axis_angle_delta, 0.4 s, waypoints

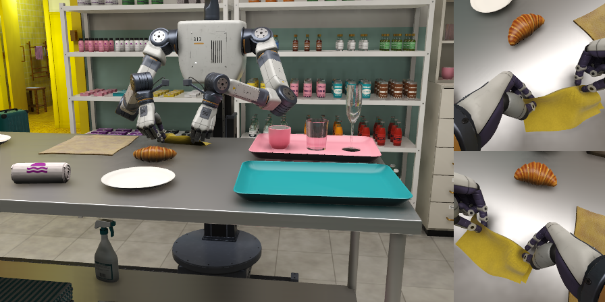R 512 -103 926, -36 38 -85, 90 -8 -42, 0, tips 16 35 124, 17 56 126, 6 43 67, -10 42 59, -22 40 54. L 536 28 929, -42 -31 -85, -90 8 42, 0, tips 16 -36 123, 18 -52 125, 6 -43 68, -10 -42 59, -22 -41 53. Base. Camera 2134 417 1288, -96 -16 -24, -17 99 -1

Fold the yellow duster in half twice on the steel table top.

right position: 1.4 -0.1 0.6; gripper: 3.3; thumb: -0.1 -2.1 0.0; index: -0.2 2.4 -0.1; middle: 0.0 0.0 0.7; ring: 0.0 -0.1 0.6; little: 0.1 -0.1 0.5
left position: 1.3 -0.1 0.6; gripper: 3.4; thumb: 0.0 2.2 0.2; index: -0.2 -2.8 0.1; middle: 0.0 0.0 0.6; ring: 0.0 0.1 0.7; little: 0.0 0.2 0.7
base: 0.0 0.0 0.0
